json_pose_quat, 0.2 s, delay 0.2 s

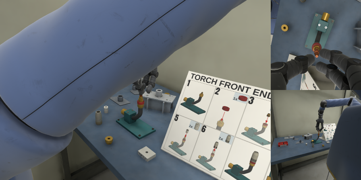R 592 41 193, -1 0 -100, 93 38 -1, 5, tips 0 -14 176, 15 17 178, -15 10 176. Camera 177 -515 495, 51 76 -41, 83 -55 2
{"arm": {"position": [0.592, 0.041, 0.193], "rotation": [0.001, -0.559, -0.829, 0.003], "gripper": 0.005, "thumb": [0.000, -0.014, 0.176], "index": [0.015, 0.017, 0.178], "middle": [-0.015, 0.010, 0.176]}}

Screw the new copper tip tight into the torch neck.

{"arm": {"position": [0.591, 0.043, 0.193], "rotation": [0.001, -0.558, -0.830, 0.003], "gripper": 0.015, "thumb": [0.000, -0.020, 0.177], "index": [0.015, 0.019, 0.178], "middle": [-0.015, 0.018, 0.178]}}
